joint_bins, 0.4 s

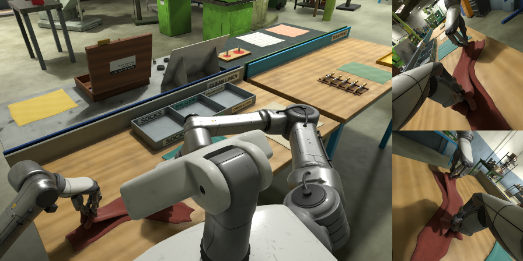R joints 69 56 -63 121 -110 60 -152, 485 -45 61, 0 0 -100, 59 81 0, 0, tips 17 44 135, 26 55 136, 5 53 136, -11 51 132. L joints 35 55 -23 131 81 -80 -5, 525 186 61, 0 0 -100, -34 94 0, 0, tips 17 -41 135, 26 -53 135, 9 -54 136, -11 -52 132. Torso joints 655. Base. Camera -125 123 755, 74 -34 -58, -43 -90 -1

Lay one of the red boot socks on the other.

121 124 124 137 112 129 141 0 128 128 128 128 128 128 128 128 128 128 128 128 114 130 127 136 120 134 126 0 128 127 128 128 128 128 128 128 128 128 128 128 128 128 128 128
